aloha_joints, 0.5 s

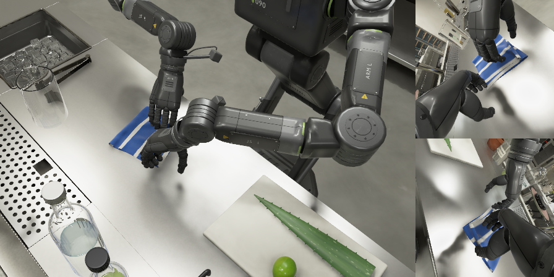R joints 68 34 -81 121 44 -78 46, 403 -43 39, 2 -14 -99, 79 61 -7, 52, tips 14 13 124, 21 80 126, 4 81 126, -13 81 122, -28 83 109. L joints 73 33 -80 91 81 -57 -23, 502 61 33, 10 10 -99, -25 97 7, 52, tips 15 -13 125, 21 -80 126, 4 -80 125, -13 -81 122, -28 -82 109. Torso joints 340. Camera 850 549 862, -44 -45 -78, -72 70 0
[1.281, 0.584, -1.399, 1.594, 1.414, -1.001, -0.407, 0.54, 0.015, -0.013, 0.125, 0.021, -0.080, 0.126, 0.004, -0.080, 0.125, -0.013, -0.081, 0.122, -0.028, -0.082, 0.109, 1.195, 0.594, -1.418, 2.113, 0.760, -1.353, 0.806, 0.55, 0.014, 0.013, 0.124, 0.021, 0.080, 0.126, 0.004, 0.081, 0.126, -0.013, 0.081, 0.122, -0.028, 0.083, 0.109, 0.340]

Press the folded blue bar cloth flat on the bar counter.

[1.263, 0.579, -1.404, 1.583, 1.403, -0.985, -0.415, 0.54, 0.015, -0.013, 0.125, 0.021, -0.080, 0.126, 0.004, -0.080, 0.125, -0.012, -0.080, 0.122, -0.028, -0.083, 0.109, 1.179, 0.593, -1.427, 2.103, 0.740, -1.338, 0.805, 0.55, 0.015, 0.013, 0.124, 0.021, 0.080, 0.126, 0.004, 0.081, 0.126, -0.013, 0.081, 0.122, -0.028, 0.083, 0.109, 0.340]
